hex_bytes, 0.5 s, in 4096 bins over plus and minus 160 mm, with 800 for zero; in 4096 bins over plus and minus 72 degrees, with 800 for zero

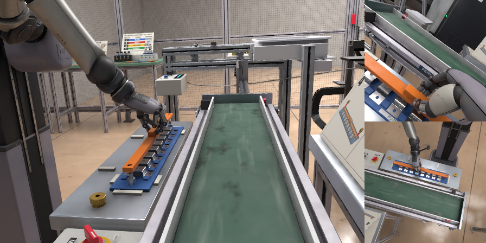R -88 230 788, 5 95 31, 99 0 -16, 11, tips 13 28 104, 20 51 105, 5 51 105, -8 36 47. Base. Camera 1138, -1 26 96, 100 5 0

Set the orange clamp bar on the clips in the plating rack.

7BB8078D8800800800FFF800800800800800800800800800800800800800800800
